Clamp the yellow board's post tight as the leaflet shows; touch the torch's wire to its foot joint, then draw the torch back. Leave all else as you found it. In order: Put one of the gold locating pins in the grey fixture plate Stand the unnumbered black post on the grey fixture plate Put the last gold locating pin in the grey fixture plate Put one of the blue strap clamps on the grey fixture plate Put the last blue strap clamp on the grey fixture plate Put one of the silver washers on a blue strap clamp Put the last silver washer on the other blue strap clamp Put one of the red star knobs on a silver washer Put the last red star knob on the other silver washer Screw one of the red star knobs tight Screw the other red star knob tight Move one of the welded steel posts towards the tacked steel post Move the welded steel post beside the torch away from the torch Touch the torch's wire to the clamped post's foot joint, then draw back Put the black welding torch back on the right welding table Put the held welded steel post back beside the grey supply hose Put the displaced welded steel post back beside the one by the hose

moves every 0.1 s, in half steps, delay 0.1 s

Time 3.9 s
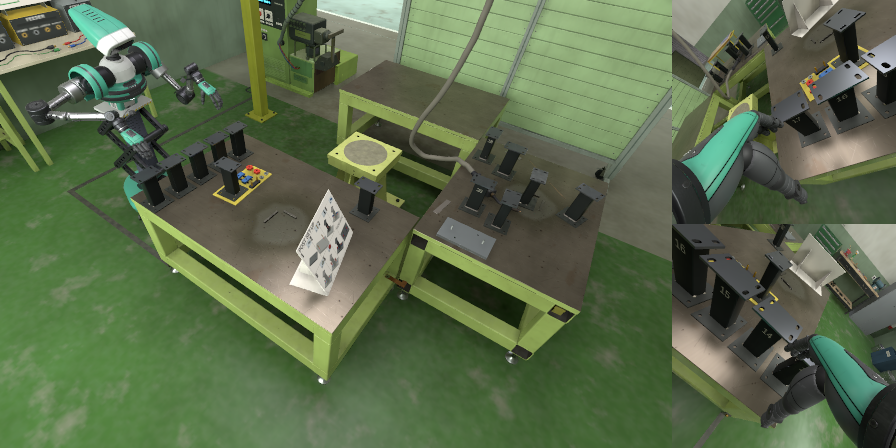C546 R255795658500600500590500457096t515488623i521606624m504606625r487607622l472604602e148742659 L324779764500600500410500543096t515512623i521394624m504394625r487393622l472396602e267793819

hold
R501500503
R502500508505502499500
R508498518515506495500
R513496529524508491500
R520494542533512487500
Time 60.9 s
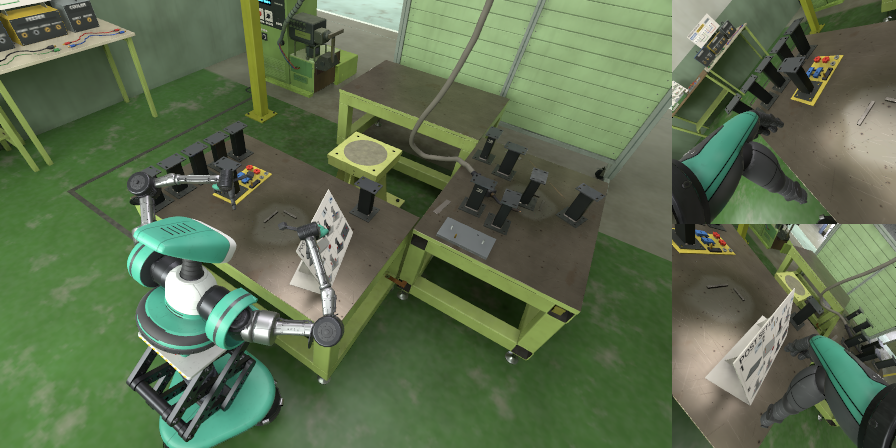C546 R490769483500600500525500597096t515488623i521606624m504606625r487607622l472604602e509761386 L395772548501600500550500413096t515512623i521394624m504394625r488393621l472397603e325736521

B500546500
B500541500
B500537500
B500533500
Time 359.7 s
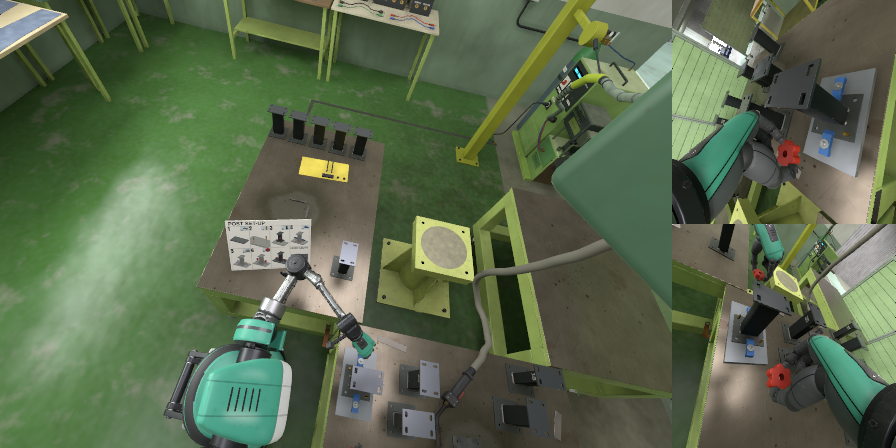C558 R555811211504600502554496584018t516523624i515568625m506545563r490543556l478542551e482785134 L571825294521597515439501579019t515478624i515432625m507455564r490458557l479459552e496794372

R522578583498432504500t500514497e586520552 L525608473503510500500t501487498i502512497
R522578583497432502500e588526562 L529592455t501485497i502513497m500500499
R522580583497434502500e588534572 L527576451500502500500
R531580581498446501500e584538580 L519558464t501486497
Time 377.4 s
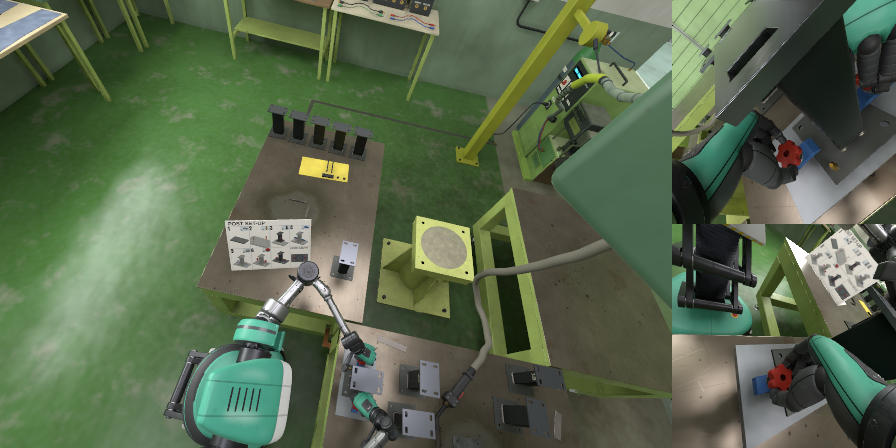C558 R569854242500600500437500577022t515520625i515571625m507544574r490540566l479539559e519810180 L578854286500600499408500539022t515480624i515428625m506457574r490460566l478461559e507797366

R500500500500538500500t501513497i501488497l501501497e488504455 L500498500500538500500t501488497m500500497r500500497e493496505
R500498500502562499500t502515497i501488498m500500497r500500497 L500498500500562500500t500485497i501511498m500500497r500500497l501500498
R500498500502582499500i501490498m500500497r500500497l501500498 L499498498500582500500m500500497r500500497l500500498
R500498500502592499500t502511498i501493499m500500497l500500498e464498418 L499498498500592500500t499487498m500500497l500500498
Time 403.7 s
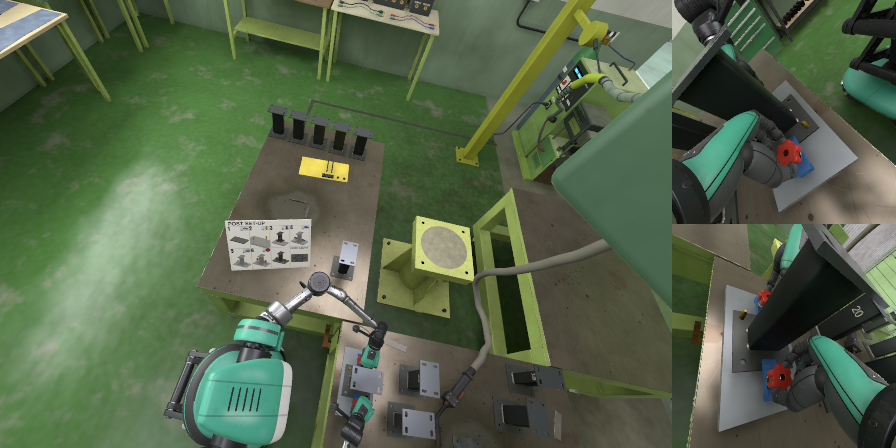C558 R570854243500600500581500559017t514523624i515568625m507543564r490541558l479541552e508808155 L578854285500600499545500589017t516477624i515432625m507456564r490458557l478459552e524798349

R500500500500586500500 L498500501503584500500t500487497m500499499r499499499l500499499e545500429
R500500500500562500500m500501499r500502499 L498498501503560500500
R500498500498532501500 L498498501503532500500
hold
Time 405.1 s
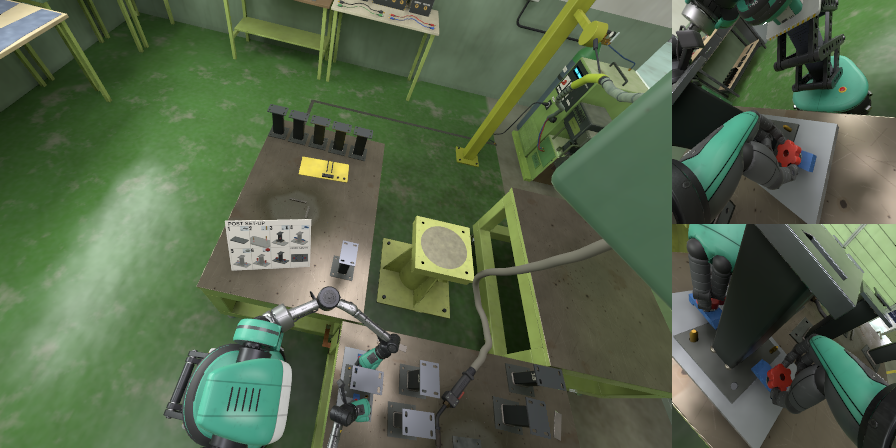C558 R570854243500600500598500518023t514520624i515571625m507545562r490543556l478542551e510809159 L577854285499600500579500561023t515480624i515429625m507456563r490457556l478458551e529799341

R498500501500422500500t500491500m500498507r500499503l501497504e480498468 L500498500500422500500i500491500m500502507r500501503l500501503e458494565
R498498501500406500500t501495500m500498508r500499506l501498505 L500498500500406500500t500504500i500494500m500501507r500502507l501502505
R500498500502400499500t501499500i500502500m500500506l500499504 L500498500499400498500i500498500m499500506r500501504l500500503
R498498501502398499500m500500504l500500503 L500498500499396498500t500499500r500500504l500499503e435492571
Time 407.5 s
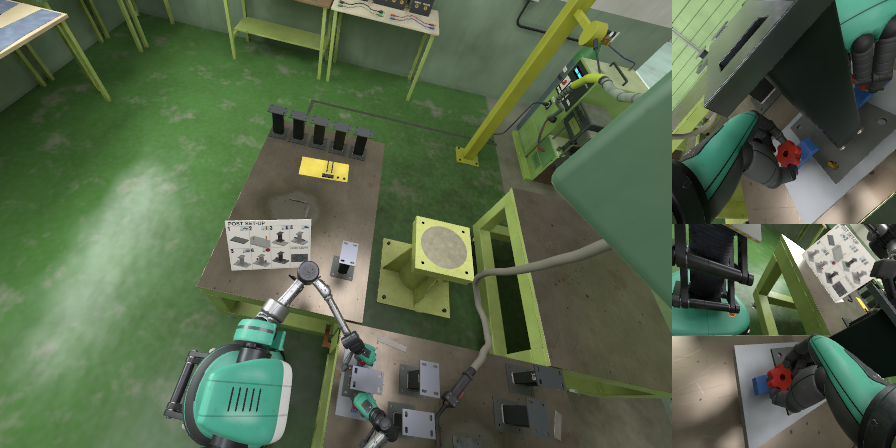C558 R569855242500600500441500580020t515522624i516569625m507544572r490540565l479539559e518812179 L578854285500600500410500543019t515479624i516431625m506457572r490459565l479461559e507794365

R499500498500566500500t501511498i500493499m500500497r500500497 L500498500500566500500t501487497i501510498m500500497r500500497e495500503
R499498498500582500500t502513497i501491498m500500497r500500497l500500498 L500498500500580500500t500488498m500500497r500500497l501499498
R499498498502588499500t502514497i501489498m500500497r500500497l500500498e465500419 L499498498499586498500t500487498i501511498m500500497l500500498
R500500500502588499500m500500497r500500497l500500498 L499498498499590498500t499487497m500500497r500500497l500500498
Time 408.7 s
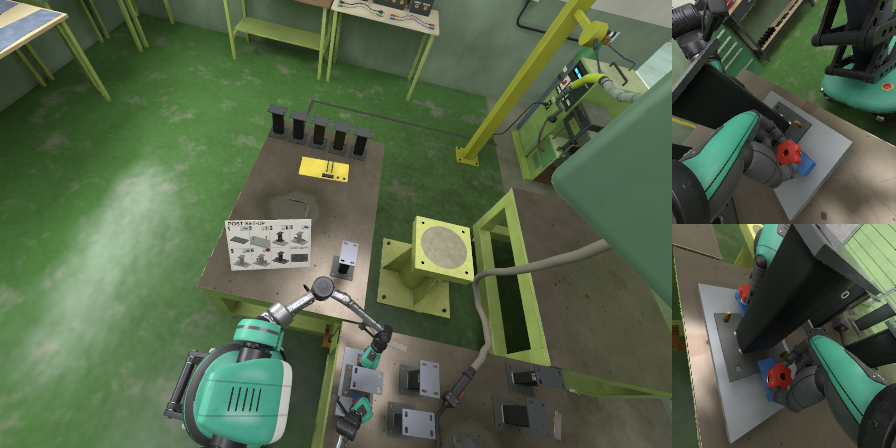C558 R570855242500600500592500538018t515524624i515569625m507545563r490542557l478542552e509806157 L578854285500600499565501576017t516476624i516432625m506456563r490459557l478459552e528798344

R500498500499550498500 L498498501503550500500
Lr499499499
R500500500498506501500
Lt499489498i501510498
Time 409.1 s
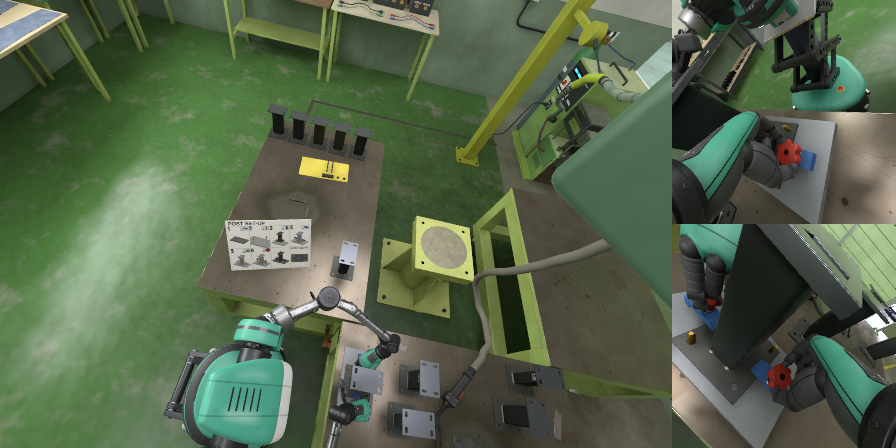C558 R570855242501600500600499510018t515524624i515569625m507545563r490542556l478542551e512807160 L578854285500600499584500554018t515476624i516432625m506455563r490458556l478458551e531798339

Lt499488497i501512497r500499500
Rt502508499i501493499 Lt500492499i501507499
Rt500501500i500499500 L499500498t500499500i500501500r500501500
R500498500500498500500t500499500i500501500 L499500498500498500500t500501500i500499500r500501500e500490497
R500500500500494500500t500499500i500502500 L499500498500496500500t500501500i500499500e498492501
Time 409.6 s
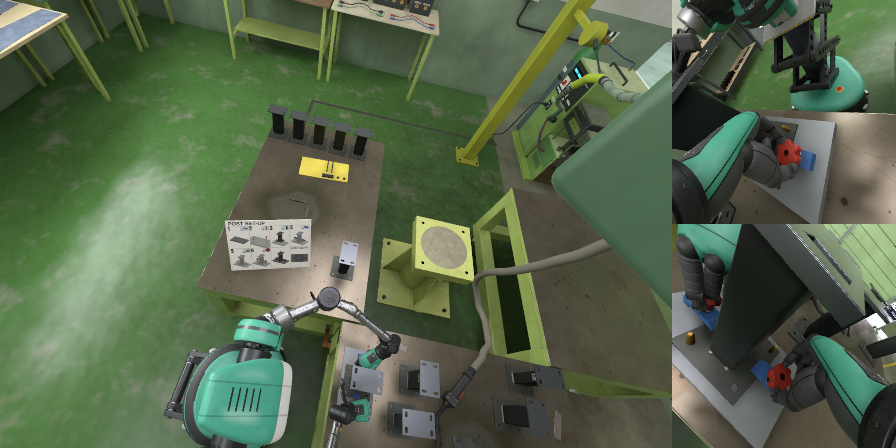C558 R570855243500600500600500509019t515523624i515569625m507545563r490542556l478542551e512806160 L577854285500600500584500554019t515478624i515431625m506455563r490458556l478458551e531798339

R499500498500488500500t500498500i500502500 L499500498500490500500t500502500i500498500
R497500500500478500500t500498500i500503500 L497502500500478500500t500502500i500498500
R500498500500462500500t500493500i500508500m500499503r500499502l500499502 L500500500500460500500t500507500i500492500m500501503r500501502l500501502
R498498501500436500500t500490500i500509500m500499506r500499504l500499503e482498471 L501498502500434500500t500509499i500491500m500501506r500501503l500501503
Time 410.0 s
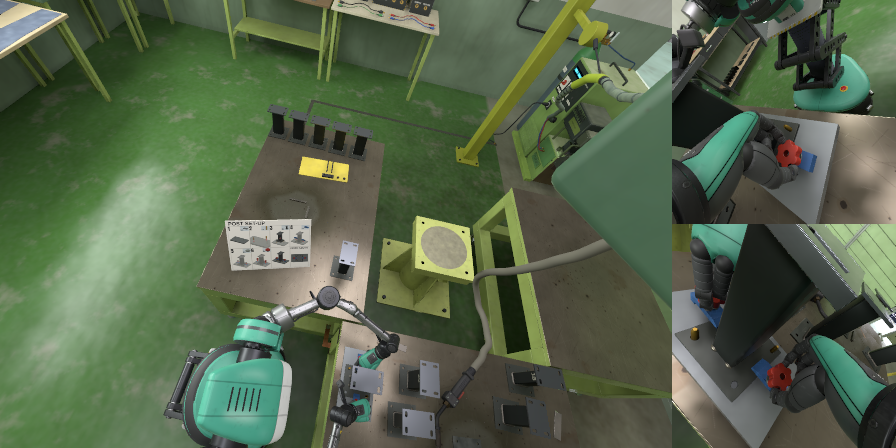C558 R570855242500600500598500518023t515520625i515572625m507545563r490542556l478542551e511807159 L577855285500600500580500560023t515480624i515429625m506455563r490458556l478458551e530797340

R498498501500414500500t500493500l501498506 L500498500500414500500r500501507l501502506
R498498501500402500500t500497500m499500506r500499506l501499504 L500498500500404500500t500503500m500500506r500501506l501501504e445494574
R500498500502400499500m499500506 L500498500499400498500m500500506l500500502
R500498500503400500500r500499505l500500502 L501498502499398498500r500500502l500500502e438486564
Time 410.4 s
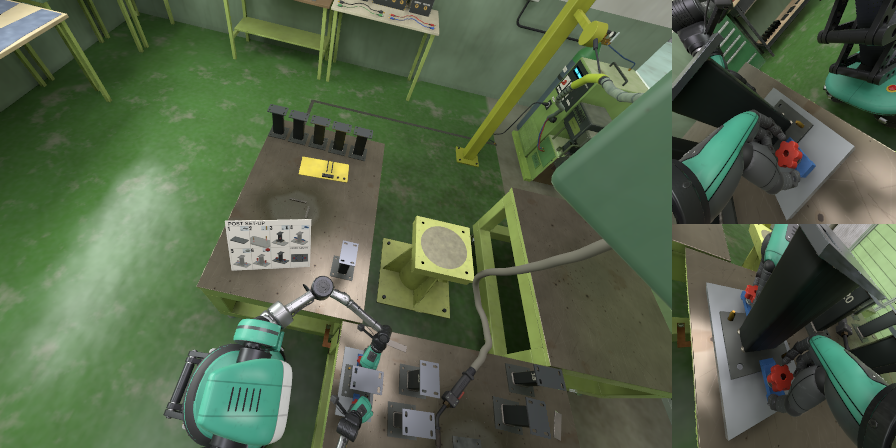C558 R569855243500600499570501571035t515512625i515581625m506544570r490541562l478540556e507808154 L578855285500600501530499595035t515489624i515420625m506456570r490460563l478460556e519797355

R500498500503400500500m500500503r500500502 L500498500497398500500t500499500m500500503r500500502
R500498503503402500500r500500502l500500502 L500496500497402500500r500500502
R498500501500404500500 L500500500499406498500r500500502l500500501
R498500501500408500500 L501498502499408498500
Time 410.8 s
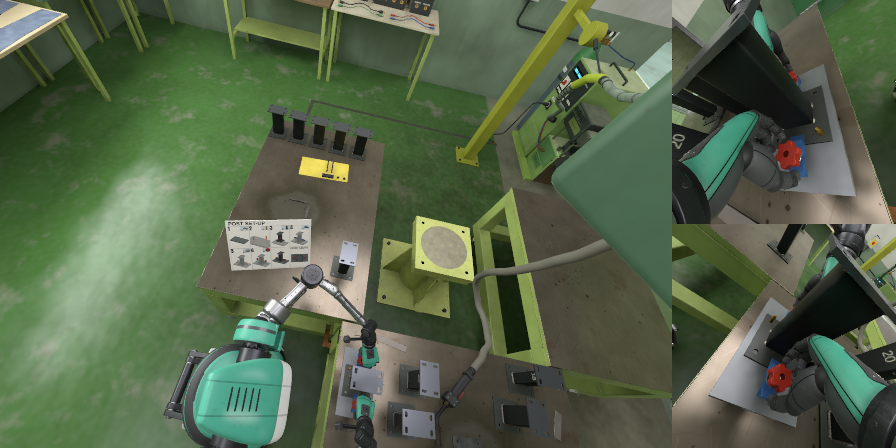C558 R569855243500600500510500600035t515512625i515581625m506544574r490540565l478540558e512812162 L578855285499600500462500593034t515488624i515420625m506456574r490460565l478460558e509795364

R498498501500412500500 L500498500499410498500i500499500
R498500501500416500500l501499501 L500498500499416498500l501501501
R498500501500424500500e530482580 L500498500502424499500
R500500500498442501500 L501498502502442499500
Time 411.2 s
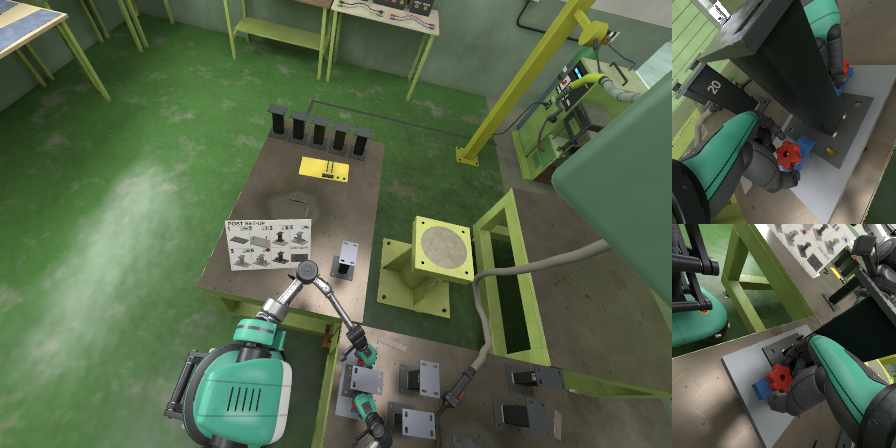C558 R569855243500600501452499588035t515512625i515581625m506544574r490540566l478539559e518812177 L578855285500600499417500555034t515487624i515419625m506456574r490460566l478461559e507794366

R500498500497470500500 L503498500502468499500
hold
hold
R499500498500500500500
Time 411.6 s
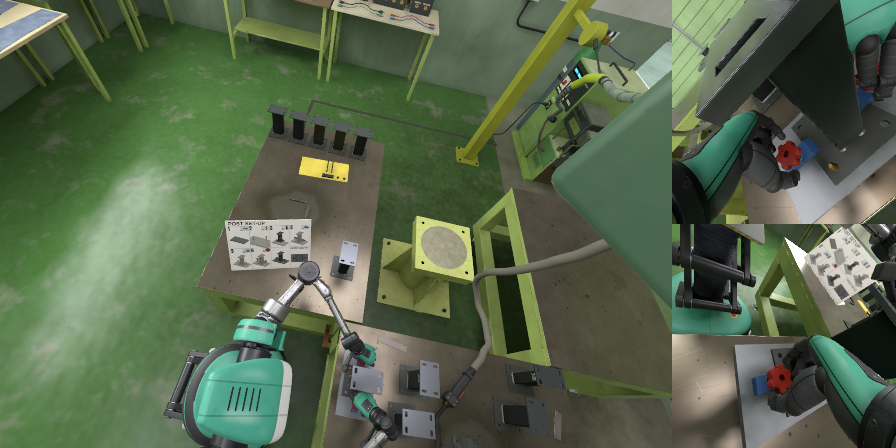C558 R569855243500600500436500577035t515512625i515581625m506544574r490540566l479539560e519810182 L578854286500600500407500537034t515487624i515419625m506456574r490460566l479461559e508793365

hold
hold
Rt500502500i500498500 L497500500500502500500t500498500i500502500
R499498498500504500500t500508500i500492500 Lt500492500i500508500
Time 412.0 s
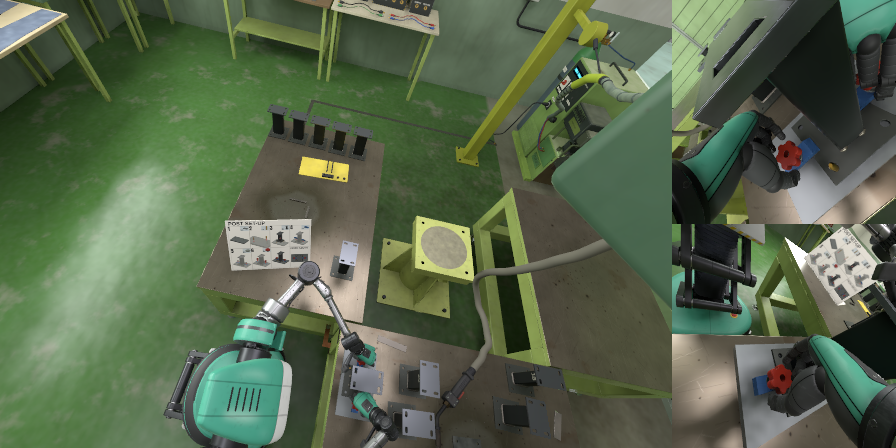C558 R569855243500600500436500576035t515512625i515581625m506544574r490540566l479539560e519810182 L578854286500600500407500538034t515487624i515419625m506456574r490460566l479461559e508793365

R500498500500506500500t500512500i500488500 L498500501500506500500t500488500i500512500
R500498500500510500500t500507500i500493500 L500500500500510500500t500497500i500502500
R500500500500520500500t500504499i500496499r500500499 L500500500500520500500t500494499i500506499m500500498r500500498l500500499
R500500500500532500500t501508498i501493498m500500497r500500497l500500498 L499498498500532500500t501490498i501509498m500500497r500500497l500500497
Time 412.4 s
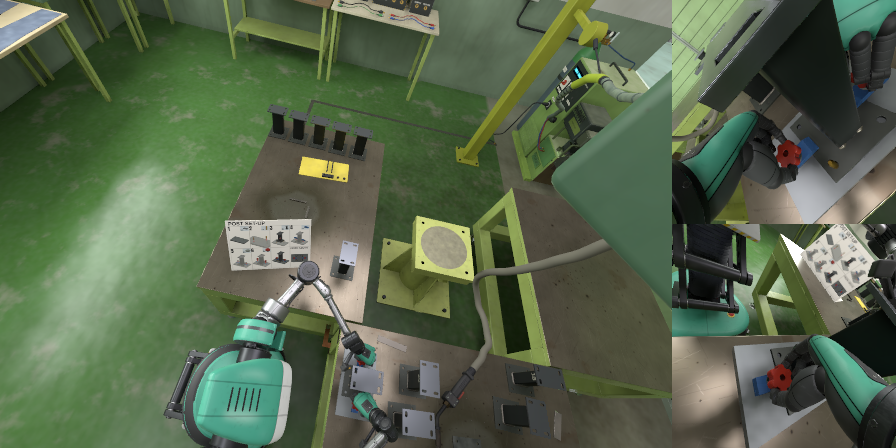C558 R569855243500600500442500581022t515521625i515571625m506544574r490540566l479539560e518811179 L578855285500600500411500545023t515480624i515427625m506456574r490460566l479461559e507794365

R500500500500554500500t501512497i501489497l501500497 L497498500500556500500t501487498i501512498m500500497r500500497l501500497
R500498500500576500500t502510498i501492498m500500497r500500497e473506424 L500498500500576500500t501486498i501511498m500500497r500500497
R500498500500588500500t502511498i501491499m500500497r500500497l501501497 L500498500498588501500t500491499i500507499m500500497r500500497l501499498
R499498498502588499500t502511498m500500497r500500497 L499498498498590501500t500490498i501508498m500500497l501500498
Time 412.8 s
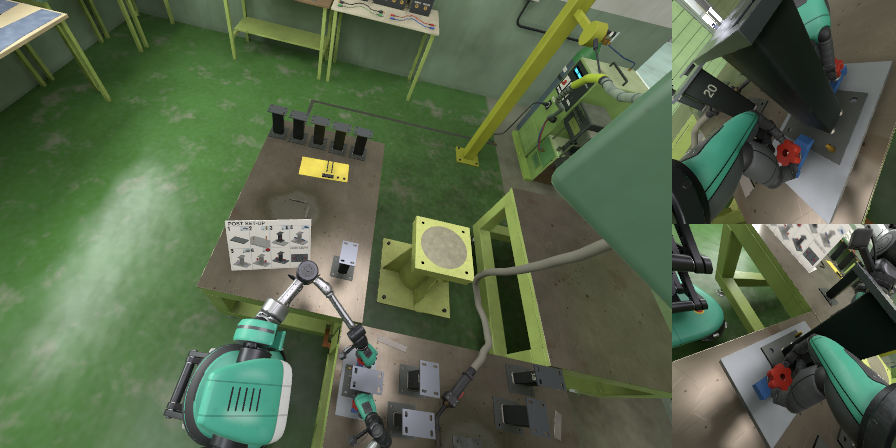C558 R569855242500600499477501597019t514523624i516569624m506544571r490540563l479539557e515812170 L578855286500600501434499575018t516477624i515431625m506456570r490460563l479461556e506795366

R500498500502590499500t502513498i501489498m500500497r500500497l500500498 L499500498500592500500t499488497i501510498m500500497r500500497l500500498
R500498500502596499500m500500497r500501497l500500498e471474445 L499500498500596500500t500487497i502511497m500500497l500500498
R500500500500600500500t502514497i501487497m500500497l500500498 L497498500500600500500m500500497r500499497l500500498
R499500498500600500500m500500497r500501497l500501498e485486476 L497498500498602501500m500500497l500499498e560504443
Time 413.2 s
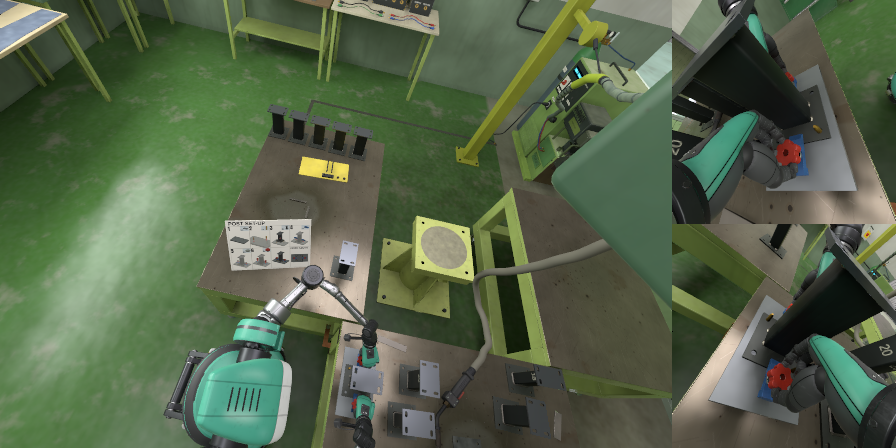C558 R570855243500600500548500588018t514523624i516568625m506544566r490541559l479540553e508808155 L578855285500600501501499600018t516477624i516431625m506456566r490460559l479460553e515798359

R499500498500600500500 L497500500498604501500r500499498
R502500499500602500500t503514497m500501498r500501498l500501499 L499500498500604500500t500489498i501509498m500499498r500499498l500499499
R502500499499598498500 L497500500500598500500i501510498l500499499e558504422
R502500499499586498500 L498500501503586500500t499488497i501511497r499499499
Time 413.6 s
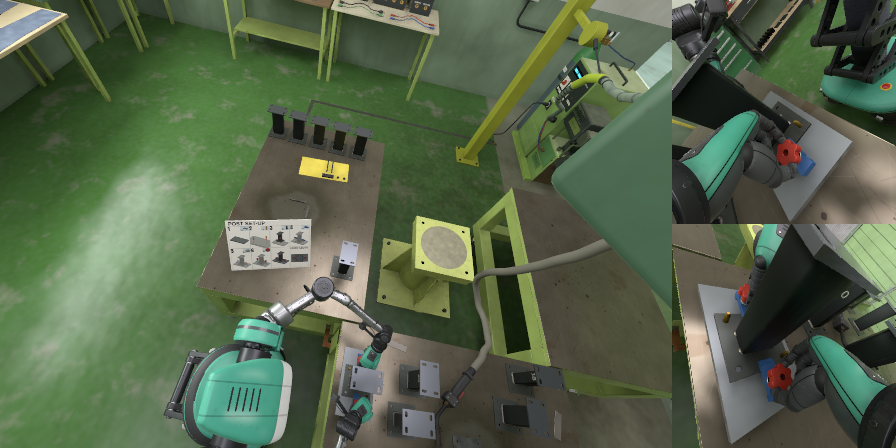C558 R570855243500600500589500546018t514524624i516568625m506545564r490541557l478541552e508808154 L578855285500600499559500581018t516477624i516431625m506456563r490459557l479459552e524799349

R500498500499566498500t502513497m500500499r499501499l500501499 L498500501503564500500i501511498r499499499l500499499
R500498500498536501500 L500500500503534500500
hold
L499500498502502499500
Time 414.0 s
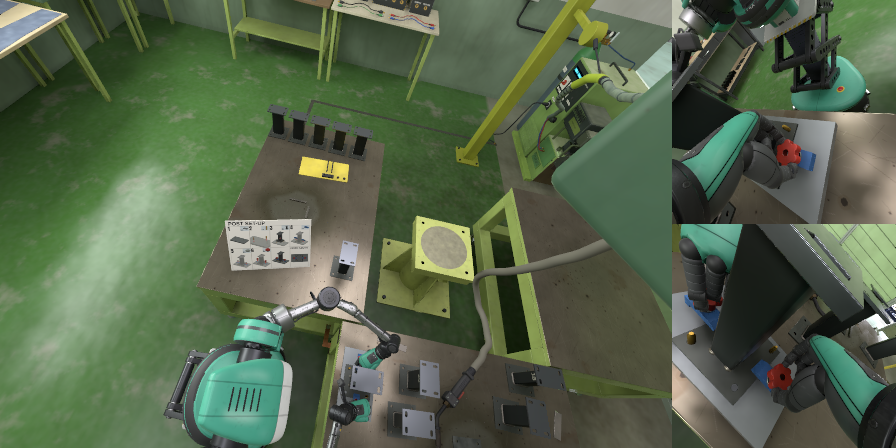C558 R570855243500600501600500510018t514524624i516568625m506545563r490542556l478542551e511808160 L578855285500600499584501554018t516476624i515431625m506455563r490458556l478458551e531799339

hold
hold
Rt502511498i501490498r500501500 Lt499489498i502509498r500499500
R500498500500498500500t501504499i500496499 L497498500500498500500t500496499i501504499
R500498500500496500500t500499500i500501500r500499500 L497498500500496500500t500501500i500499500r500501500
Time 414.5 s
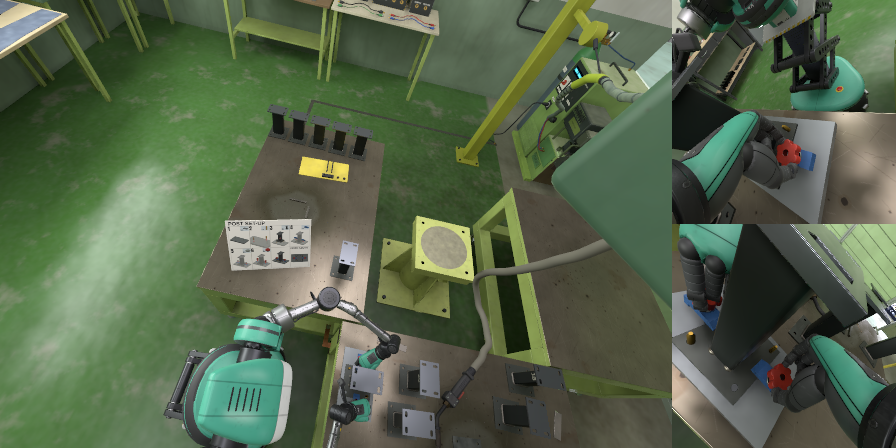C558 R570855243500600500600500510018t514523624i516568625m506545563r490543556l478542551e512808160 L578855285500600500584500554018t516477624i515432625m506455563r490457556l478458551e531799339

R500500500500492500500t500499500i500501500r500499500 L498500501500492500500t500501500r500501500
R500500500500482500500t500499500i500502500 L500500500500482500500t500501500i499498500
R500500500500468500500t500498500i500502500 L500500500500468500500t500501500i499497500e487496524
R499500498500442500500t499496500i500505500m500500501 L500500500500442500500t501504500i500495500m500500501
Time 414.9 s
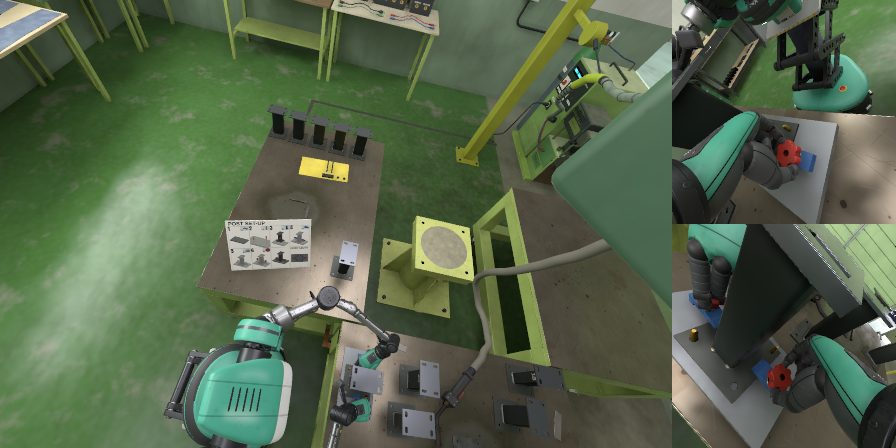C558 R570855243500600500599500516021t514521624i515570625m506545563r490542556l478542551e511808159 L577855285500600500581500559021t515479624i515430625m506455563r490458556l478458551e530799340

R499500498500418500500t499491500i500511500m500499505r500498503l500499501e477498467 L501500502500418500500t501509500i500489500m500501505r500502503l500501501
R497498500500404500500t499491500i500511500m500500506r500499506l501498505 L498498501500402500500t502509500i501489500m500500506r500501506l501502505
R498496501500400500500t500494500i500507500m500500506r500499505l501499504 L500496500500398500500t500506500i500494500m500500506r500501505l500502504
R498498501503398500500t501499500i500501500m500500506l501499506 L500498500499398498500t500501500i500499500m500500506l501501506e439488566
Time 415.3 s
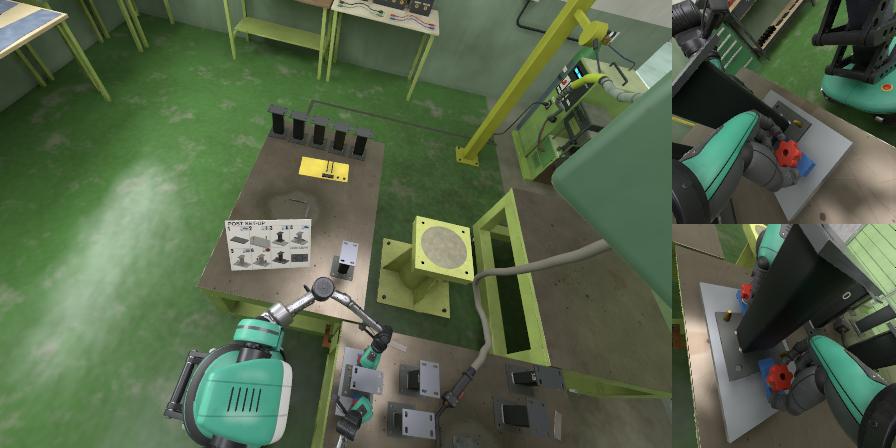C558 R569855243500600499573501568036t514512624i515582625m506544568r490540560l478540554e507809154 L578855285500600501534499594036t516488624i515418625m506456568r490460560l478460554e520798355

R501500502503398500500i500498500m500499505r500500502 L501498502499398498500t499498500m500501505r500500502
R500498500503400500500t501502500r500500502l501499503 L500498500499400498500i500501500r500500502l501500504
R497498502501402502500m500500502r500500502l500500502 L498498501497402500500r500500502l500500502
R498498501500406500500r500500502l500500501 L500498500499406498500m500500501r500500502
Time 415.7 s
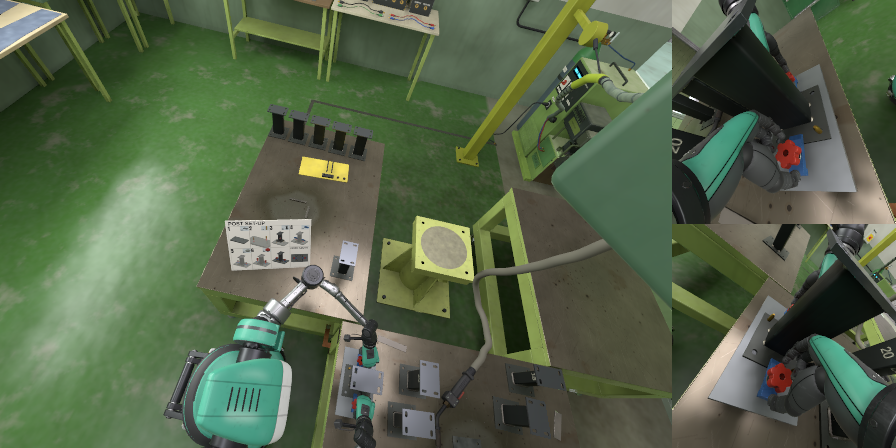C558 R570855242500600499521501598035t515512624i515581625m506543573r490540563l479539558e510812159 L578855285500600501474499596035t515488624i515418625m506457573r490460563l479461558e511796363

R498500501500408500500r500500502l500500501 L500498500499410498500r500500502
R497500500500412500500r500500502 L500498497499414498500r500500502e494484502
R497498500500420500500 L502498499499420498500
R499498498500434500500 L502498499500434497500
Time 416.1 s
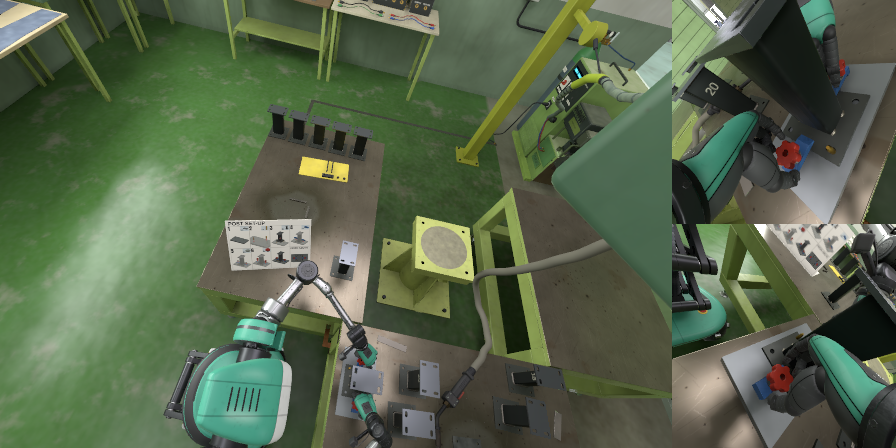C558 R569855242500600500459500591034t515513624i515581625m506544574r490540565l478539560e516813173 L578855285500600500422500563034t515487624i515419625m506457574r490460565l478461559e506794366

R499498498500462500500 L501500502502460499500
R500500500497486500500
hold
L499498498500500500500
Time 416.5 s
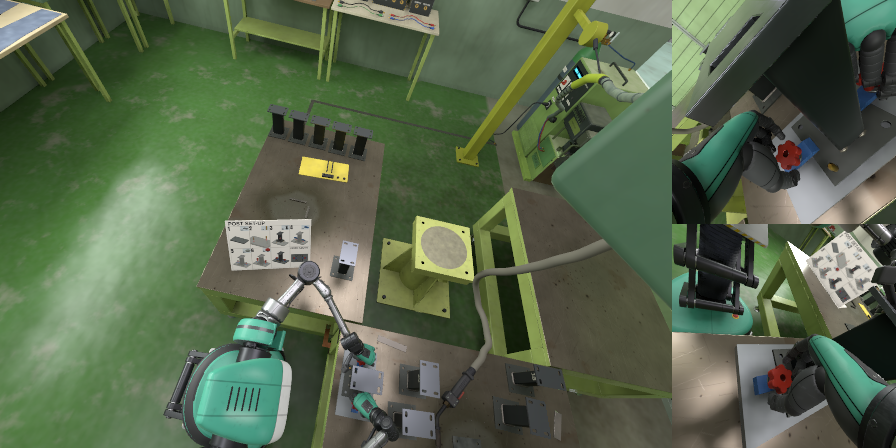C558 R569855242500600501433499575034t515513624i515581625m506544574r490540566l479539560e519811183 L578855286500600500407501536034t515487624i515419625m506457574r490460566l478461559e508793365

R500498500500500500500
hold
Li500501500
Rt500506500i500494500 L498500501t500494500i500506500
R498500501500502500500t500512500i500488500 L498500501500502500500t500488500i500512500
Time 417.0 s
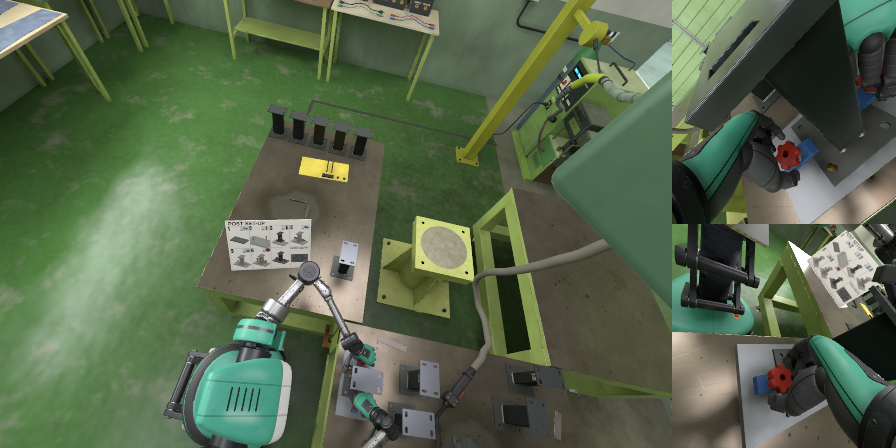C558 R569855242500600500433500574034t515513624i515581625m506544574r490540566l479539560e519811183 L578855285500600500407501536034t515487624i515419625m506457574r490460566l478461559e508793365

R498500501500506500500i500489500 L498500501500504500500i500511500
R500500500500508500500t500504499i500496499 L500498500500508500500t501497500i501503500m500500499
R498498501500516500500t501507498i501494498m500500497r500500498l500500498e498498477 L500498500500516500500t501494499i501505499m500500497r500500498l501500498
R498498501500526500500t501513497i501489497r500500497l501500497 L502498499500526500500t501493499i501505499r500500497
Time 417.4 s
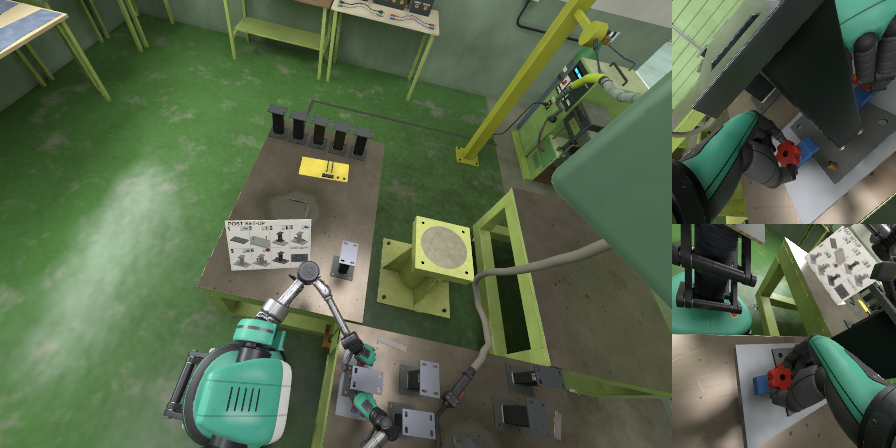C558 R569855242500600500436500577021t515521624i515571625m506544574r490540566l479539560e519812182 L578855285500600500408500540021t515479624i515429625m506457574r490460566l478461559e507793365

R499498498500546500500i501490498m500500497 L500500500500546500500t501495499i500503499m500500497r500500497l501500497e493500505
R500498500500566500500t502514497i501490498m500500497r500500497l501501497 L499498498500568500500t500497499i500501500m500500497r500500497
R500498500502582499500t502510499i500494500m500500497r500500497 L499498498500582500500t500494499i501502500m500500497r500500497l500500498
R500498500502588499500t503510499i501492499m500500497l500500498 L499498498500586500500t499493498i501505499m500500497r500500497l500500498
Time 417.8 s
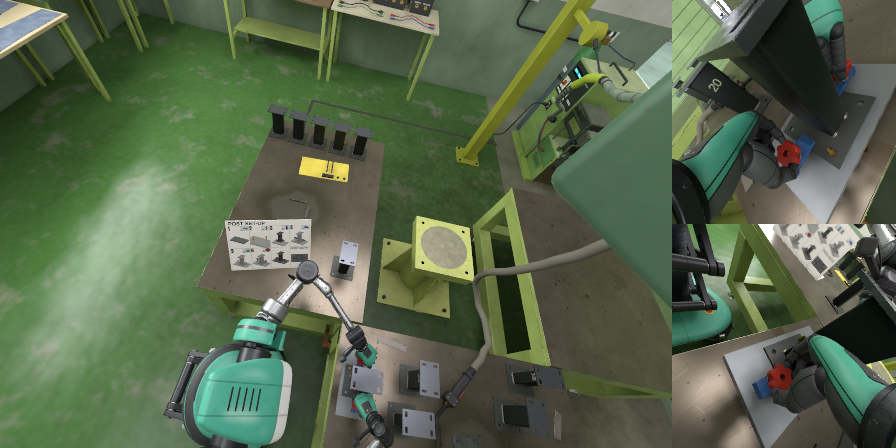C558 R569855243500600499475501597018t514523624i516568625m506544569r490540561l479540556e515813169 L578855285500600500433500575020t516478624i516430625m506456569r490460562l479460556e507794366

R500500500502590499500t503512498i501491498m500500497r500500497l500500498e465492427 L499498498500590500500t499492498i501507498m500500497r500500497l500499498
R500500500500594500500t503510498i501492498m500500497l500500498 L497498500498596501500t499490498i501508498m500500497r500499497l500499498
R500500500500598500500t502512497i501490497m500500497r500501497l500501498 L497498500498600501500m500500497l500499498
R500502500500602500500t502513497i501489497m500500497l500501498 L497498500500602500500t499486498i501512498m500500497r500499498l500499498
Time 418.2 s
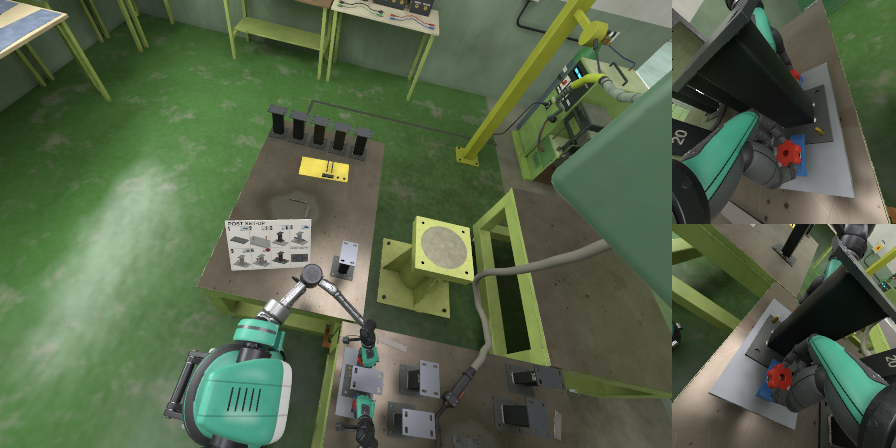C558 R570855243500600499538501592018t514523624i516568625m506544566r490540558l479540553e508810156 L578855285500600500491500600018t515477624i516431624m506456565r490459558l478459553e514797361

R500502500500602500500l500501498e491498484 L499498498500604500500m500499498r500499498l500499498
R500500500500604500500m500501498r500501499 L499498498500604500500m500499498
R502502499500604500500 L499498498500604500500t500487497m500499499r500499499
R502500499499594498500 L498498501500594500500r499498499e550500425
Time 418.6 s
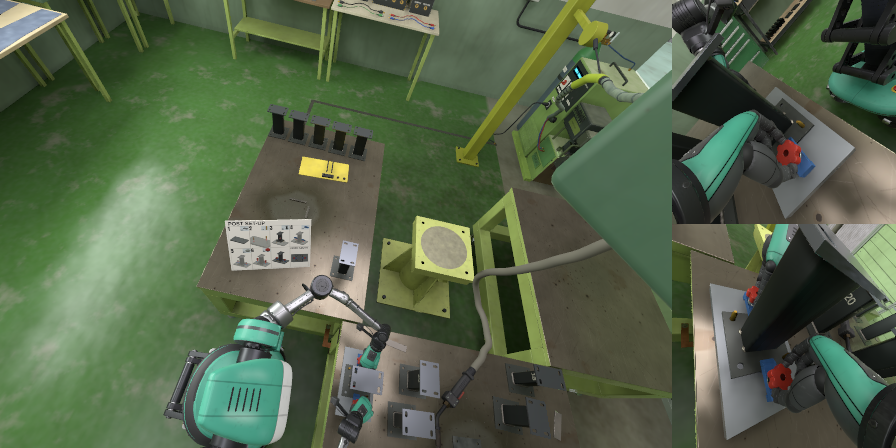C558 R570855243499600500585501553018t513523624i515568625m506545563r490541557l478541551e508810154 L578855285500600499551500586018t515477624i515432625m506455563r490459557l478458551e523799351

R502500499499578498500t504512498r500501499 L498500501503578500500
R500500500499550498500 L500498500503550500500
R500500500
hold
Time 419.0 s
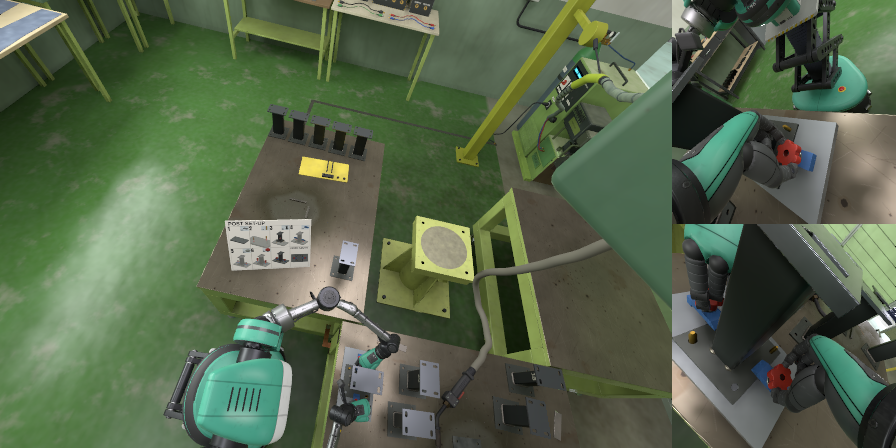C558 R570855243501600501599499510018t514523624i515568625m506545563r490542556l478541551e511810160 L578855285500600499584501554018t516477624i515432625m506455563r490457556l478458551e530799339

Lt498488497i501510497
hold
Rt502508499i501494499 Lt499493499i501506499
Rt500501500i500499500 L497500500t500499500i500501500
R500500500500498500500t500499500i500501500 L498500501502498499500t500501500i500499500
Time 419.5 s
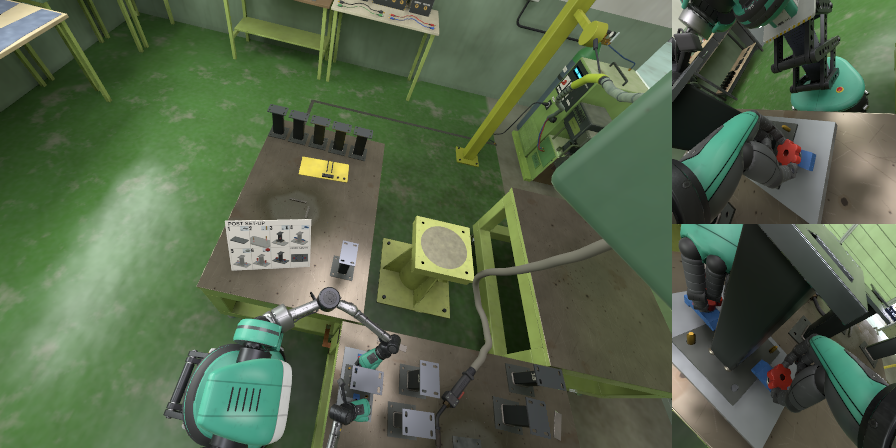C558 R570855243500600500599500510019t514523624i515569625m506545563r490542556l478541551e511809160 L577855285500600500584500554019t516478624i515431625m506455563r490457556l478458551e531799338

R500500500500496500500t500499500i500501500 L498500501500496500500t500501500i500499500
R500500500500490500500t500498500i500502500 L498500501500488500500t500501500i500498500
R500500500500480500500t500498500i500503500 L498500501500478500500t500502500i500497500
R499498498500460500500t500492500i500509500m500499503r500499502l500499501 L498500501500460500500t500507500i500492500m500501503r500502502l500501502
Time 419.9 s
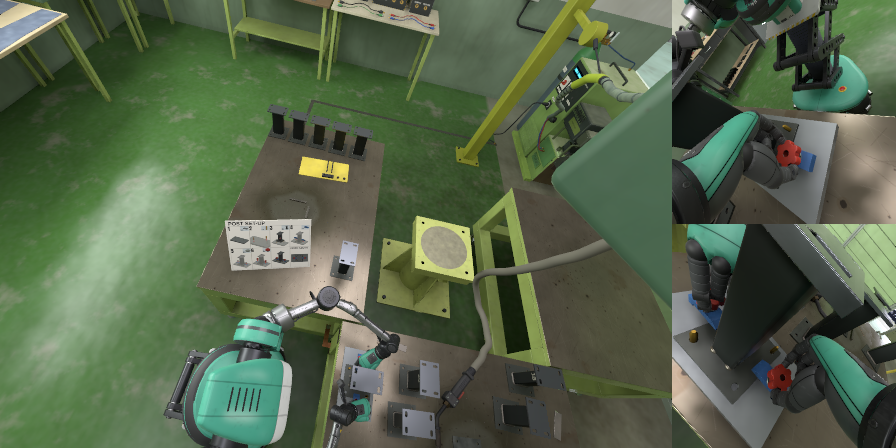C558 R570855243500600500598500517023t514520624i515571625m506545563r490542556l478541551e511810159 L577855285500600500579500561023t515480625i515429625m506455563r490457556l478458551e530799341

R497498500500434500500t501490500i500509501m500499506r500499504l500499503 L500500500500436500500t500510499i500491500m500501507r500501504l501502503e468496552
R499498498500414500500t501492500l501497504 L500498500500414500500t500509499i500493500m500502507r501503505l501502505
R500500500500404500500t501498500i500503500m500500506r500499506l501499505e486500480 L501498502500402500500t500503500m500500506r500501506
R500498500500400500500m500500506 L501498502499398498500m500500505r500500504
